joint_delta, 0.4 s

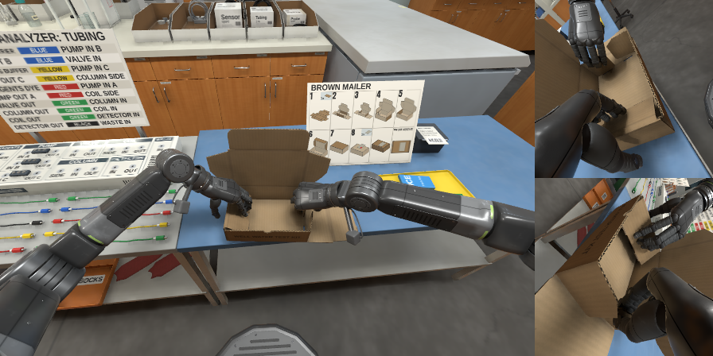R joints 62 53 -84 110 61 -33 -33, 468 -136 845, 48 -3 -88, 10 100 2, 0, tips 15 37 124, 21 49 125, 5 51 124, -13 51 122, -27 50 109. L joints 47 33 -50 95 76 -75 -39, 446 89 854, 0 3 -100, -11 99 3, 68, tips 15 -12 126, 21 -93 128, 4 -96 126, -13 -96 121, -27 -96 107. Torso joints 308. Base. Head -3 46. Camera 86 -5 1398, 67 -3 -74, -5 -100 0

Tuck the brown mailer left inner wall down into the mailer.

R499499499496504502498500t503521492i498484493m499498499r501498499l502498499 L522478482447520471418506t500508499i500496499m500501500r500501500l500501500 B500500500 E499500
